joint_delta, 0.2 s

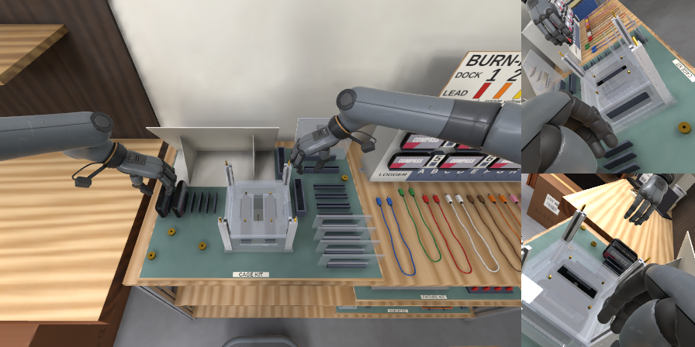R joints 70 60 -81 89 124 -52 -64, 571 -145 238, -2 0 -100, -2 100 0, 30, tips 17 22 124, 26 69 125, 6 69 125, -15 69 121. L joints 75 80 -98 97 138 -43 -78, 515 285 213, -1 0 -100, -16 99 0, 33, tips 16 -22 124, 26 -72 125, 6 -71 125, -15 -72 121. Torso joints 887. Base. Head -1 52. Camera 125 -1 776, 62 -1 -78, -1 -100 0

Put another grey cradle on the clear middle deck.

R482486505471498498472490t500506500i500495500m500494500r500495500 L500500500499500500500501t500500500i500500500m500499500r500500500 B500500500
